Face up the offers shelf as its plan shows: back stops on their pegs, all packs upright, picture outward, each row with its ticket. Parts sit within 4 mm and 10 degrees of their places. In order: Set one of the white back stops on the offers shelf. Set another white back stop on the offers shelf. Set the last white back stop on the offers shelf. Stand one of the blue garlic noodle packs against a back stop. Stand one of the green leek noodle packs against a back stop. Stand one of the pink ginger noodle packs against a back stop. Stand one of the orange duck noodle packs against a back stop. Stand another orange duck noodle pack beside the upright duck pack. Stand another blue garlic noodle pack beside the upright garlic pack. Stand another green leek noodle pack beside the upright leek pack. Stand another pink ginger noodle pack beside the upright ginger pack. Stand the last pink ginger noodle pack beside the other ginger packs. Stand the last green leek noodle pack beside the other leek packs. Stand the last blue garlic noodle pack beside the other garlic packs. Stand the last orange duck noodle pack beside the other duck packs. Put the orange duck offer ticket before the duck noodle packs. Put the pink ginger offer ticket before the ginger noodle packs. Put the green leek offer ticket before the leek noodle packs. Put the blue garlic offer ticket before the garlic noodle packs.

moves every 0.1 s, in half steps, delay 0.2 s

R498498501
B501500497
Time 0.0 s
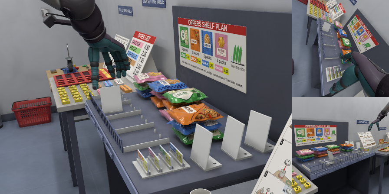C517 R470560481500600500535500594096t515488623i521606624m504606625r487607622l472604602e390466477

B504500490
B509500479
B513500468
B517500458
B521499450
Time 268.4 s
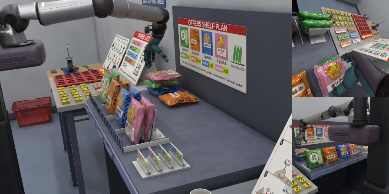C517 R505595684531594488421533551096t515480619i521602625m504602625r488602621l473594608e454514617

R462482480488436468500t500511504i500487500m500488500r500489500l500498500
R462484480490436469500t500511502i500494500m500495500r499495500
R464488479493438470500t500509501i500497500m500497500r499497500
R467490480496440471500t500513500e487456458
R471492480498446472500t500513500r500499500
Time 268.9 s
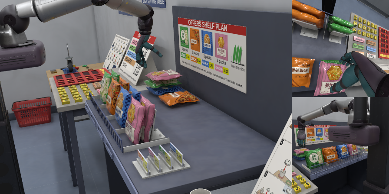C517 R499591681555583499417555507076t515495624i521586625m504586625r488586622l473587609e452501611

R475496483501456478500t500505501i500496500m500498500
R481500487503468483500t500514501i500491500m500495500
R488504492501478488500t500504500i500498500m500499500
R493504494501486493500t500514499i500496500m500498500
Rt500498499i500504500m500502500
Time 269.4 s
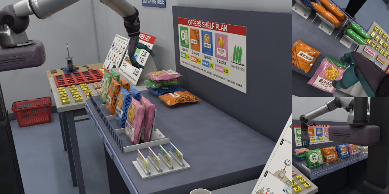C517 R494590678566572519430569480055t515510625i521579625m504582625r487585621l473587609e450495603

Rt500496499i500504500m500502500
Rt500493500i500505500
hold
hold
R504530500
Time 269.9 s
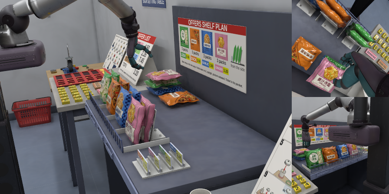C517 R494590678567571522433570477059t515510624i521584625m504584625r487585621l473587609e449494603

R510560502
R515584504502502499500e520560519
R520582506
R534558511
R549530515
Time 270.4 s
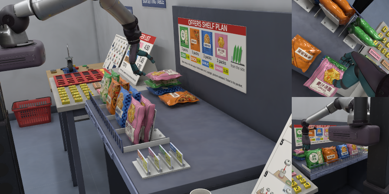C517 R496602679567571522433571478060t515509624i521584625m504584625r487585621l473587609e452502606

R559510519
R561502518
R559496517501500497500
R551494516503500492500e503522521
R539492513503500488500e501514513
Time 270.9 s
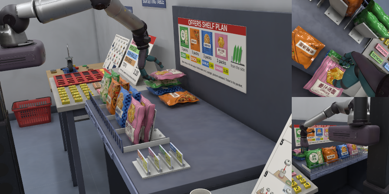C517 R508606683567571522433571479060t515509624i521584625m504584625r487585621l473587609e454510612

R528492507504500485500
hold
R506496499503500492500
hold
hold
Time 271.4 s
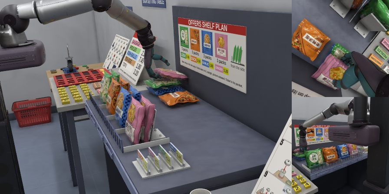C517 R514605685572565524438576480060t515509624i521585625m504585625r487585621l473587609e454511613

hold
Rt500506500i500495500m500495500r500495500l500495500
hold
Ri500495500m500495500r500495500l500495500
Rt500504500i500495500m500495500r500495500l500495500
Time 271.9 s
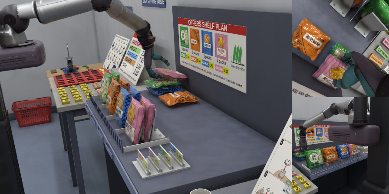C517 R514605685573564524439577481053t515513624i521581625m504582625r487582622l473583609e454511613

Rt500504500i500495500m500495500r500495500l500495500
Ri500495500m500495500r500495500l500495500
Rt500504500i500495500m500495500r500495500l499495500
Rt500504500i500495500m500495500r500495500l499495500
Rt500504500i500495500m500495500r500495500l500495500
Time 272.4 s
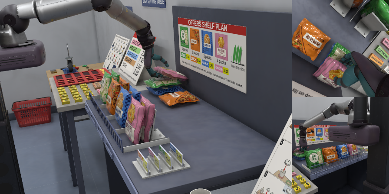C517 R514605685573564524439577481041t515518624i521574625m504575625r487575622l473576609e454511613

Rt500504500i500495500m500495500r500495500l500495500
Rt500504500i500495500m500495500r500495500l500495500
Rt500505500i500495500m500495500r500495500l500495500
Rt500506499i500498500m500499500r500494500
R499496498t501520495i500493498m500497499r500498499l500499500
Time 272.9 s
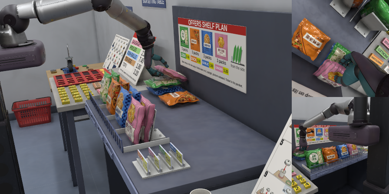C517 R514605685573564524439577481031t515522625i521568626m504568625r487568622l472568609e454511613

R497492499499500503500t503532489i499487495m500494497r501496499l500499500
R487472495497500512500t503535487i499485495m500492497r501495498
R476450491495500522500t503535487i499482494m500490497r501495499l501498500
R465426487490500531500t502533488i500481494l501498500
R460414485488500536500
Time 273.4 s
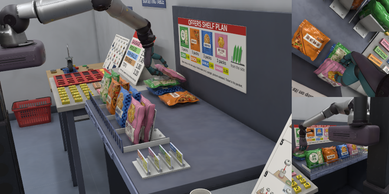C517 R513602684569569523435573479027t517525624i520568625m504568625r487567622l472567609e454509613

R456406485487500539500t501533487l500498500e494474507
R451402485489500538500e494472505
R445400481489500534500e491468495
R439400478491500528500e489458490
R439410478494500520500
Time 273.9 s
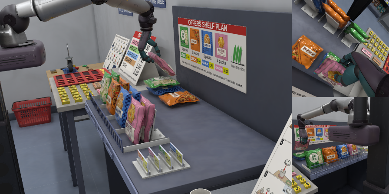C517 R503583681549586516418551474027t517525624i521568625m504567625r488567622l473565609e452502613

R442422480496500515500
R455440483t499533487m501490496r500496499l500498500
R468456488498500505500
R481476491
R489488496499500503500
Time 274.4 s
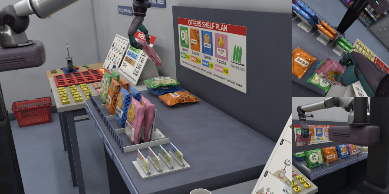C517 R492568677539591514414542472027t517525624i521568625m504567625r487566622l472565610e449493608

Rl501497499
hold
hold
R495494474499518503500t498533487m500491497r500496499l501499500
R489490448498536505500
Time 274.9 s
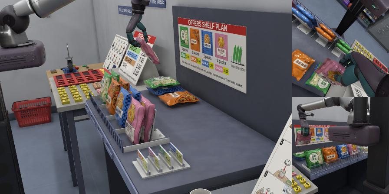C517 R491567677538591513413540472027t517525624i521567625m504567625r487566622l473564609e449492608

R486484418499554507500e488484431
R484482404500564509500
R483482396501570511500
R482482394501574511500
R481482392503574512500
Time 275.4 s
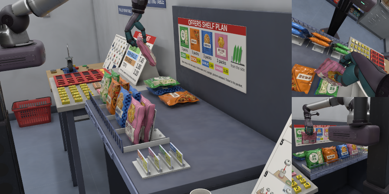C517 R488565661536593499407536505027t517525624i521567625m504567625r487566622l473565609e446489595

R483484391503574512500
R485486390505574511500e447480405
R485488390506574508500e442480408
R483488391506574508500t497533487r501495499e436482409
R483488391508574507500
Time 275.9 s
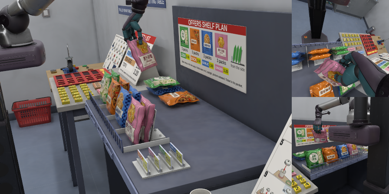C517 R485562638523596485421528554027t516525624i521567625m504567625r487566622l473565609e436483575

R483488391508572507500
R485490390510572507500
R485492390509572505500
R485494390511574504500
R483494391510574502500
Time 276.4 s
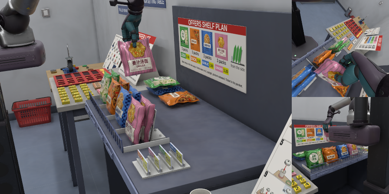C517 R481560615509598482459520589027t516525624i521567625m504567625r487566622l473565609e419478558

R481496392512574501500
R480498390511574499500e403486452
R479500388510574498500e403488457
R479504388510574498500
R479504388509572496500
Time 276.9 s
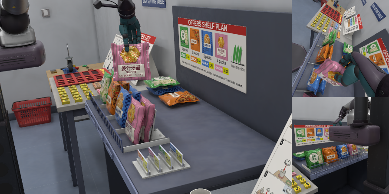C517 R478560592499599488512512599027t516525624i521567625m504567625r487566622l473565609e399475546

R478508391509572496500
R480512390508572494500
R480518390507574492500
R481524388507574492500
R480536390507574490500
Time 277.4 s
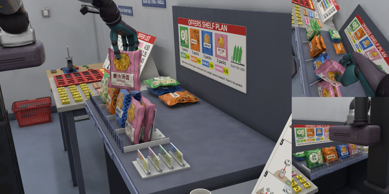C517 R474562568498600496561504579027t516525624i521567625m504567625r487566622l473565609e381472542

R481550392505572491500
R482574409503562492500
R485590430501548493500
R490594459500528496500
R493586481498514496500
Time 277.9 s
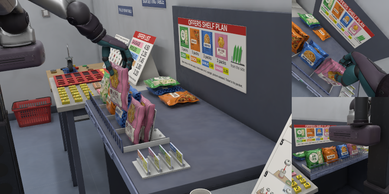C517 R471574547503600500591497541027t516525624i521567625m504567625r487566622l473565609e373475539

R497566497
R496548502
R497526503
R499512503500500500500r500494498l499498499
R499502503
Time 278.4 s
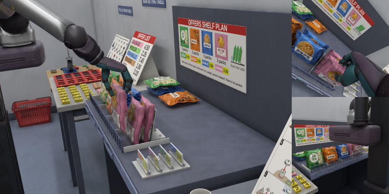C517 R470588544505600499593496535027t516525624i521567625m504567625r487566622l473565609e375482535

hold
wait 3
R500498504
hold
hold
Rr501494498l501499500
